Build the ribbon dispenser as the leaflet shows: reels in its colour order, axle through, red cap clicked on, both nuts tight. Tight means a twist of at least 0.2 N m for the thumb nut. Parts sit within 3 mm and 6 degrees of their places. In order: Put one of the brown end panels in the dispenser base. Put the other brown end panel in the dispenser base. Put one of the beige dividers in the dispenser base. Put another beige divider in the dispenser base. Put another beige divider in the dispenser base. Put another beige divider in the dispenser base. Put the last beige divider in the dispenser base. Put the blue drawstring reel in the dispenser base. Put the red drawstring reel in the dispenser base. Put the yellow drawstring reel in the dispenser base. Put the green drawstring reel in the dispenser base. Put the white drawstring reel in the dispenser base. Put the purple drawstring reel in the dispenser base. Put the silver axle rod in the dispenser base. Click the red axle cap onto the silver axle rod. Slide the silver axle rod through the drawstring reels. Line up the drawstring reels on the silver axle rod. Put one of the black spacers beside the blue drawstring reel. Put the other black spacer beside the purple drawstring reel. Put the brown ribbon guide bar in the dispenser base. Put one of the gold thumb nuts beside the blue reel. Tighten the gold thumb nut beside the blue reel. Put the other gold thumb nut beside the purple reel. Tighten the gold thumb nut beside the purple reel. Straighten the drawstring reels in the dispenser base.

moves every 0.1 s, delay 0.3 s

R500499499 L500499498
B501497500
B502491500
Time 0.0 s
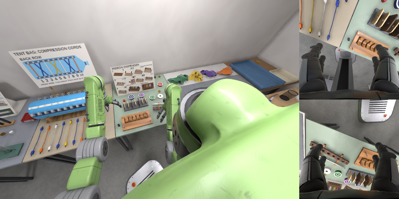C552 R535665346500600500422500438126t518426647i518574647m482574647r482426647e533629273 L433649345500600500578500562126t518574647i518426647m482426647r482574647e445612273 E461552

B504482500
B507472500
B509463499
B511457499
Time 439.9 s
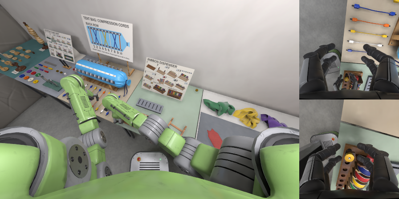C557 R447684327499600500510500600041t518471646i518528647m482529646r482471646e506603281 L398656344487599510528494596070t518543647i518457647m482457647r482543647e440618272 E500557

R502499496500480500500
R502499496500480500500
R502499496501481500500
R502499496501481500500
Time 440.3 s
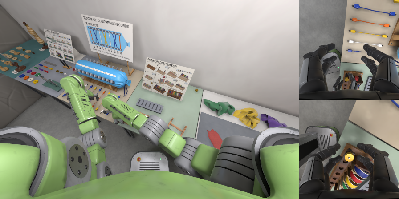C557 R447684327499600499486500599041t518471646i518528647m482529646r482472646e507604281 L398656344487599510528494596070t518543647i518457647m482457647r482543647e440618272 E500557

R502500496500481500500
R502499497500481500500
R503499497500481500500
R503499497500480500500
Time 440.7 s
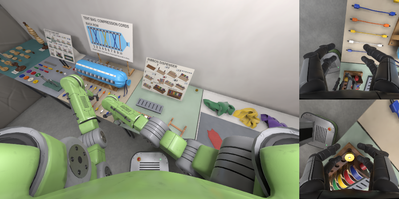C557 R447684325500600500455500589041t518471646i518528647m482529646r482472646e508606279 L398656344487599510528494596070t518543647i518457647m482457647r482543647e440618272 E500557

R503499497500480500500
R503500497500481500500
R503499497500481500500
R504500498500481500500
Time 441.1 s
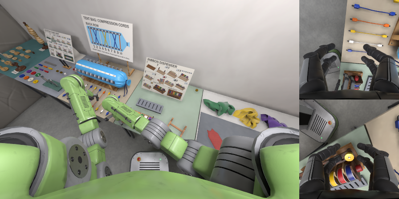C557 R448684324500600500433500575041t518471646i518528647m482529646r482472646e509607278 L398656344487599510528494596070t518543647i518457647m482457647r482543647e440618272 E500557

R504500498500481500500
R503500498500481500500
R503499498500481500500
R504500498500480500500
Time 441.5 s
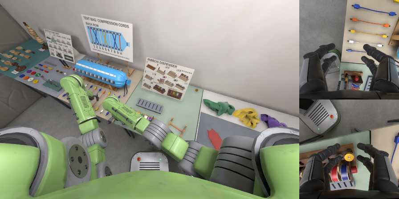C557 R449684324500600500413500549041t518471646i518528647m482529646r482472646e510609277 L398656344487599510528494596070t518543647i518457647m482457647r482543647e440618272 E500557

R503499499500480500500
R504500498500481500500
R504500498500482500500
R503500499500484500500
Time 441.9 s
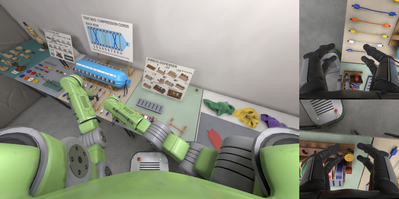C557 R450684323500600500403500525041t518471646i518528647m482529646r482472646e511610277 L398656344487599510528494596070t518543647i518457647m482457647r482543647e440618272 E500557

R502500500500487500500
R502500499500493500500
hold
hold
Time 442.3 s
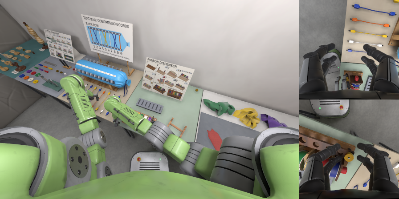C557 R451684323500600500400500496041t518471646i518528647m482529646r482472646e512611277 L398656344487599510528494596070t518543647i518457647m482457647r482543647e440618272 E500557

Rt500502500i500497500m500497500r500502500e502514499
Rt500508500i500492500m500492500r500508500e502514499
Rt500512500i500488500m500488500r500512500
Rt500501500i500498500m500498500r500502500
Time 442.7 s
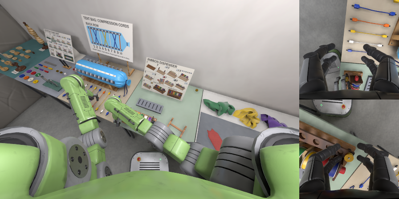C557 R451685323500600499400500492041t518471646i518528647m482529646r482472646e512612276 L398656344487599510528494596070t518543647i518457647m482457647r482543647e440618272 E500557

Rt500506498i500490497m500490497r500510497
Rt500504500i500497500m500497500r500499500
Rt500505499i500494499m500494499r500506499
Rt500507498i500489497m500487496r500513496
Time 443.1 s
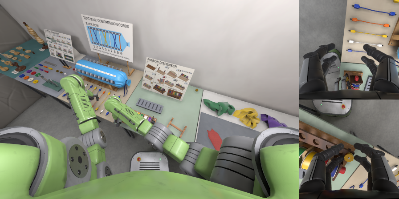C557 R451685323500600500400500492023t518480647i518519647m482520647r482479647e512614276 L398656344487599510528494596070t518543647i518457647m482457647r482543647e440618272 E500557

Rt500511495i500481492m500479491r500522491
Rt500511495i500483492m500479491r500523491
Ri500490495r500522491
Rt500503499i500496498m500481492r500520492
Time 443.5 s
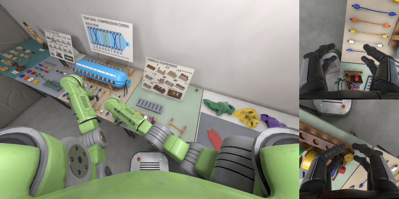C557 R451684323500600500400500492012t518485645i518513645m482518646r482480646e512614276 L398656344487599510528494596070t518543647i518457647m482457647r482543647e440618272 E500557

Rt500502500i500497499m500482493r500519493
R500499499500505500500t500502499i500498499m500483493r500518493
R499499499500511500500t500502499i500498499r500517493
R499499499501515500500t500500499i500500499m500485494r500516494
R498499499501518500500i500500499m500486495r500515495
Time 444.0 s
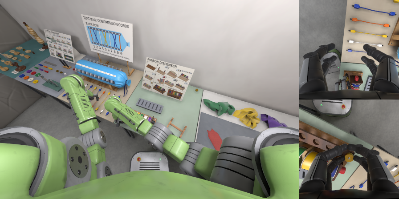C557 R451685323500600499400500493000t518491643i518503641m482518646r482481646e512614276 L398656344487599510528494596070t518543647i518457647m482457647r482543647e440618272 E500557

R498499498500519501500
R498499498500520501500t500502499i500497499m500483493r500518493
R498499498500520500500t500504499i500494498m500481492r500521492
R497499498500520500500t500505498i500494497m500480491r500521491
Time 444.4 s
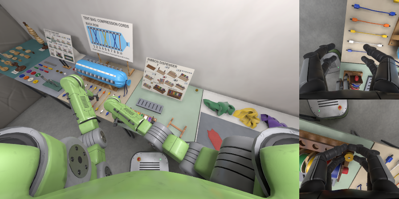C557 R450685323500600500401500516000t518490643i518504641m482517646r482481646e511613276 L398656344487599510528494596070t518543647i518457647m482457647r482543647e440618272 E500557

R497499498500520500500
R498499499500520500500t500503499i500496498m500481492r500520492
R499499500500520501500t500502499i500497499m500483493r500519493
R499499501500520501500r500518493
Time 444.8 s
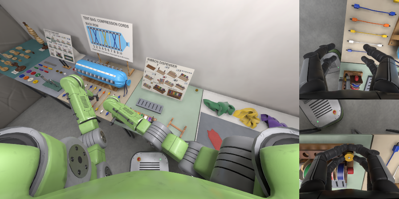C557 R449685323500600500409500540000t518491642i518503641m482517646r482482646e510611277 L398656343487599510528494596070t518543647i518457647m482457647r482543647e440618272 E500557

R499499501500520500500t500502499i500498499
R500499501500520500500m500483493r500517493
R500499501500520500500
R500499501500520500500
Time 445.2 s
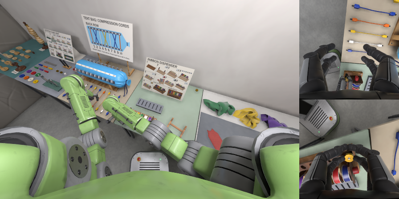C557 R448685324500600500427500568000t518491643i518504641m482518646r482481646e509609278 L398656344487599510528494596070t518543647i518457647m482457647r482543647e440618272 E500557

R499499501500520500500i500497498r500518493
R498499501500520501500m500482493
R498499500500520501500i500496498m500482493
R498499500500520500500t500503499r500518493
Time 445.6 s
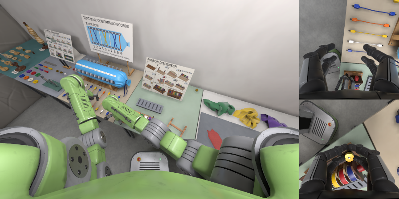C557 R448685325500600500449500586000t518491643i518504641m482518645r482482645e508608279 L398656344487599510528494596070t518543647i518457647m482457647r482543647e440618272 E500557

R498499501500520500500m500481493
R499499501500520500500r500518493
R500499501500520501500m500481493
R501499501500519501500t500502499i500497499m500482493r500517493
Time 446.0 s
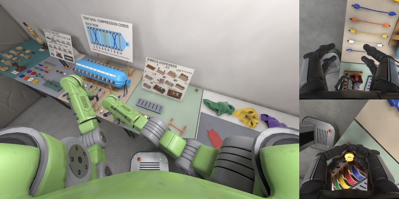C557 R447685326500600499476501597000t518491643i518503641m482518646r482482645e507606280 L397656344487599510528494596070t518543647i518457647m482457647r482543647e440618272 E500557

R502499500500517500500m500482493r500517494
R502499500500514500500t500501499i500498499m500483493r500516494
R501499499500508500500i500498499
R500498499
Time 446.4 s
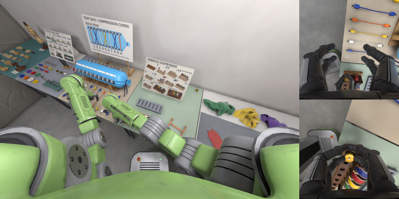C557 R447684327499600499504501600000t518491643i518504641m482519646r482482645e507604281 L398656344487599510528494596070t518543647i518457647m482457647r482543647e440618272 E500557

Rt500503499i500497498m500481492r500517493
Ri500496498m500480492
Rm500481492
Rt500498501i500503501m500487495r500511496
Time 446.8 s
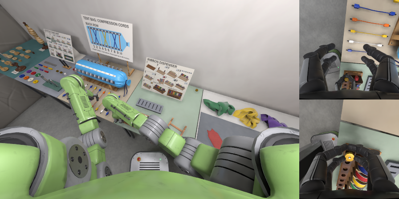C557 R447685327500600499514501599000t518491642i518504641m482519646r482483645e506604281 L398656344487599510528494596070t518543647i518457647m482457647r482543647e440618272 E500557

Rt500488503i500515505m500500499r500498500
Rt500482504i500524506m500509501r500490501
Rt500484503i500522505m500510501r500488501
Rm500510501r500489501
Rm500504500r500495500
Ri500502500r500499500
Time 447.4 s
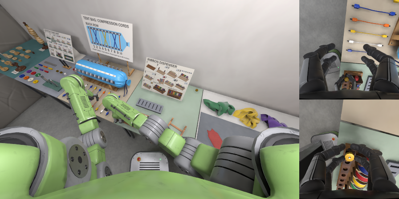C557 R447684327500600499514501599018t518481645i518515645m482521646r482480646e506604281 L398656344487599510528494596070t518543647i518457647m482457647r482543647e440618272 E500557

hold
R501498498501495500500
R501498497501490500500
R501498497500485500500
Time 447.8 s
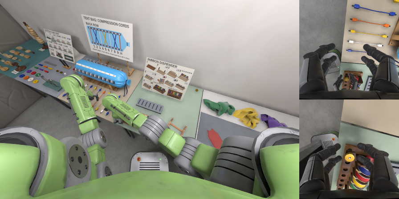C557 R447684328500600499514501599040t518472647i518528647m482529647r482471646e507604281 L398656344487599510528494596070t518543647i518457647m482457647r482543647e440618272 E500557

R501498497500482500500
R502499497500481500500
R502500496500480500500
R501499496500480500500
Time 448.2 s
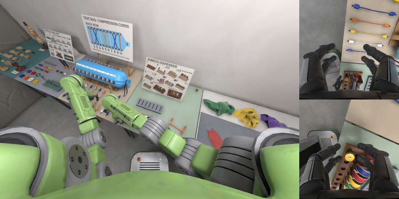C557 R447684327500600500494500600041t518472647i518529647m482529647r482471646e507605280 L398656344487599510528494596070t518543647i518457647m482457647r482543647e440618272 E500557

R501499496500481500500
R502500496500481500500
R502500496500480500500
R503499497500480500500
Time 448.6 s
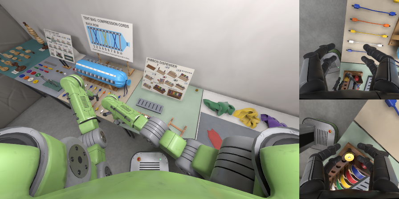C557 R447684326500600500468500595041t518472647i518529647m482529647r482471646e507606280 L398656344487599510528494596070t518543647i518457647m482457647r482543647e440618272 E500557

R503499497500481500500
R503499497500481500500
R502500497500481500500
R503500497500481500500
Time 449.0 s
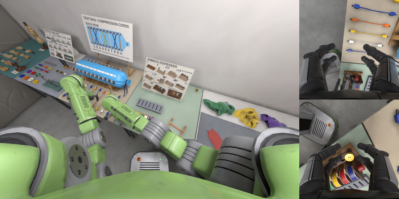C557 R448684325500600500439500579041t518472647i518529647m482529647r482471646e509607279 L398656344487599510528494596070t518543647i518457647m482457647r482543647e440618272 E500557

R503499497500481500500
R503499497500481500500
R503500497500480500500
R504500498500480500500
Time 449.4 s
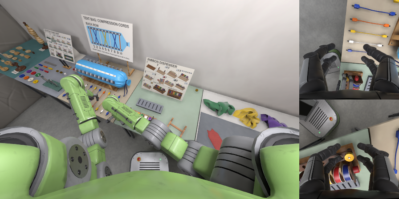C557 R448684324500600500419500558041t518472647i518529647m482529647r482471646e510609278 L398656344487599510528494596070t518543647i518457647m482457647r482543647e440618272 E500557

R504499498500481500500
R504499498500481500500
R504500498500481501500
R504500499500481500500
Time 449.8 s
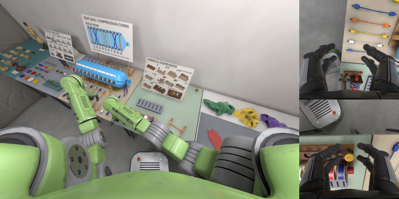C557 R450684323500600500405500532041t518472647i518529647m482529647r482471646e511610277 L398656344487599510528494596070t518543647i518457647m482457647r482543647e440618272 E500557

R504500499500481500500
R503499500500484500500
R503501499500488500500
R502500499501493500500
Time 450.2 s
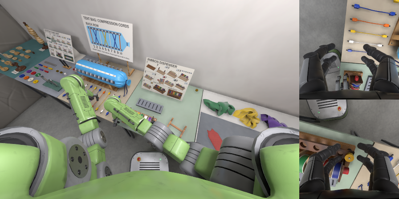C557 R451684323500600500400500504041t518472647i518529647m482529647r482471646e512612276 L398656344487599510528494596070t518543647i518457647m482457647r482543647e440618272 E500557

hold
Re499510501
Rt500503500i500497500m500497500r500502500
Rt500508500i500491500m500492500r500508500
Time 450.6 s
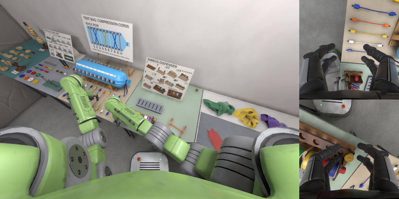C557 R451684323500600500400500492041t518472647i518529647m482529647r482471646e512612276 L398656344487599510528494596070t518543647i518457647m482457647r482543647e440618272 E500557

Rt500512500i500488500m500488500r500511500e499505502
Rt500502500i500498500m500498500r500502500e499504502
Rt500506498i500492497m500492498r500508498e499504502
R501499499t500502500i500497500m500498500r500502500
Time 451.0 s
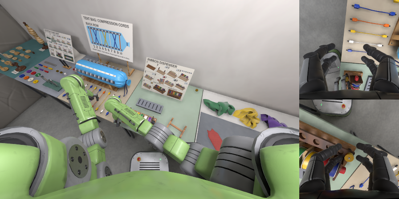C557 R451685323500600500400500492031t518477647i518524647m482525647r482475646e512614276 L398656344487599510528494596070t518543647i518457647m482457647r482543647e440618272 E500557

Rt500504500i500496500m500496500r500504500
Rt500501500i500498500m500496499r500503499
Rt500506497i500490495m500488495r500512495
Rt500511495i500482492m500480492r500520492
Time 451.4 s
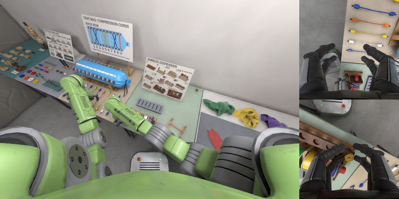C557 R451684323500600500400500492017t518483646i518517646m482520647r482480646e512614276 L398656344487599510528494596070t518543647i518457647m482457647r482543647e440618272 E500557

Rt500511495i500483492m500479491r500521491
hold
R501499499500501500500t500503498i500495498m500480492r500519492
R500499499500505500500t500502499i500497499m500482493r500518493
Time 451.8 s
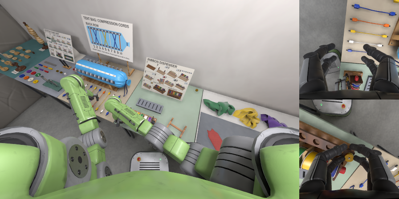C557 R451685323500600500400500492000t518491643i518505641m482518646r482482645e513614276 L398656344487599510528494596070t518543647i518457647m482457647r482543647e440618272 E500557

R499498499500510500500i500498499m500483493r500517493
R499498500500515500500i500498499r500517493
R498499500500518501500t500502499r500517494
R498499500500520501500
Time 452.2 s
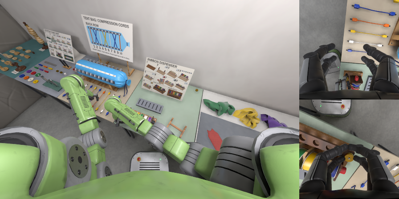C557 R451685323500600500400500499000t518491643i518504641m482518646r482482645e512613276 L398656344487599510528494596070t518543647i518457647m482457647r482543647e440618272 E500557

R499498498500520500500
R498499498500520500500
R497499498500520500500m500484494
R497499497500520500500i500498499r500516494
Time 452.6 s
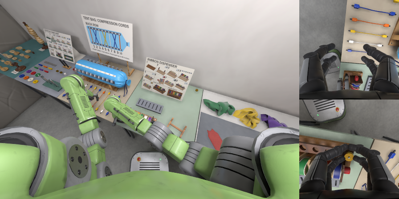C557 R450684323500600500404500527000t518491643i518504641m482517645r482482646e511612276 L398656343487599510528494596070t518543647i518457647m482457647r482543647e440618272 E500557

R497499497500520500500
R497499498500520500500
R498499499500520501500t500501500r500516494
R498499500500520501500m500485494
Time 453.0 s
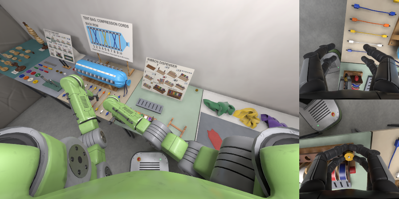C557 R449684324500600500416500554000t518491642i518504641m482517645r482482646e509610277 L398656343487599510528494596070t518543647i518457647m482457647r482543647e440618272 E500557

R499500500500520500500i500499500
R499500500500520500500r500515494
R499500500500520500500m500485494
R498499500500520501500t500501500i500499500m500486495r500514495
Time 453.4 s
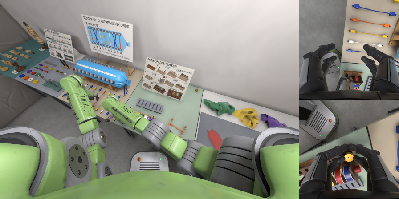C557 R448684325500600500435500576000t518491643i518504641m482518646r482482646e509608278 L398656344487599510528494596070t518543647i518457647m482457647r482543647e440618272 E500557

R497499500500520501500t500500499i500500499r500513495
R497499500500520500500t500500499i500501500m500487496r500512496
R497499500500520500500t500499500m500488496
R497499500500520501500t500502499i500498499m500484494r500515494
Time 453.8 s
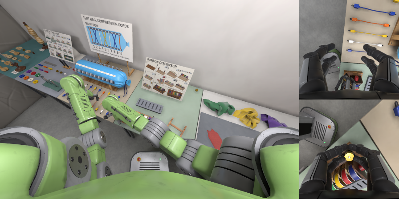C557 R447685326500600500459500591000t518491643i518505641m482517645r482482645e507607279 L397656343487599510528494596070t518543647i518457647m482457647r482543647e439618272 E500557

R499500501500520501500t500505498i500494497m500480492r500519492
R500500501500520500500i500493497m500479491r500520492
R501499501500519500500
R501499500500517500500i500495498m500480492r500519492
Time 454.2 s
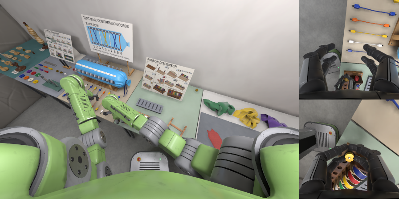C557 R447685327500600500488500599000t518491642i518505641m482518646r482482645e507605280 L398656344488599510528494596070t518543647i518457647m482457647r482543647e440618272 E500557

R501499500500514501500t500503499i500496498m500480492r500518493
R500499499500508501500m500481492
R499499499t500502499i500497499m500482493r500517493
Rt500502499r500516494
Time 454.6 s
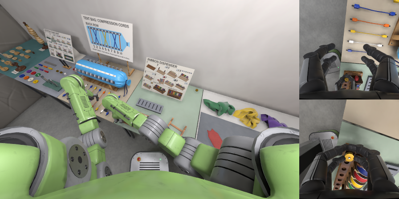C557 R447685327500600499512501599000t518492642i518504641m482518646r482483645e506604281 L398656344487599510528494596070t518543647i518457647m482457647r482543647e440618272 E500557

Ri500498499m500483493r500515494
Rt500501500i500499500m500484494r500514495
Rt500495501i500505502m500491496r500507497
Rt500484503i500518505m500504500r500494500
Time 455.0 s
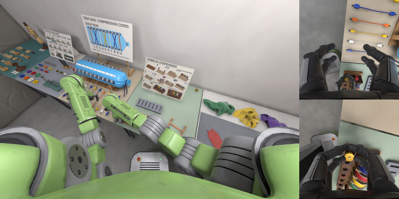C557 R447685328500600499514501599000t518491643i518504641m482518646r482483645e506604281 L397656344487599510528494596070t518543647i518457647m482457647r482543647e439618272 E500557

Rt500478504i500527505m500513501r500485501
Rt500481503i500524504m500515501r500484502
Rm500513501r500487501
Rm500506500r500495500
Rm500501500
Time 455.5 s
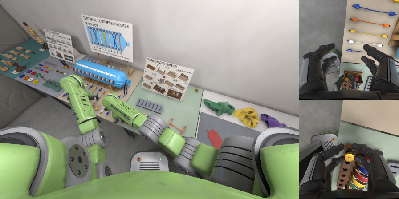C557 R447685328499600499515501599033t518474646i518523646m482525646r482475646e506603281 L398656344487599510528494596070t518543647i518457647m482457647r482543647e440618272 E500557

hold
hold
hold
hold
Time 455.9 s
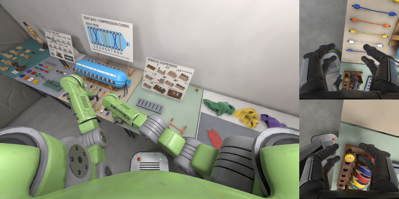C557 R447685328499600499514501599050t518467647i518533647m482534647r482467646e507604281 L398656344487599510528494596070t518543647i518457647m482457647r482543647e440618272 E500557

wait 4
R501498499500495500500
R501497498500489500500
R501497497501485500500
R501498496501482500500
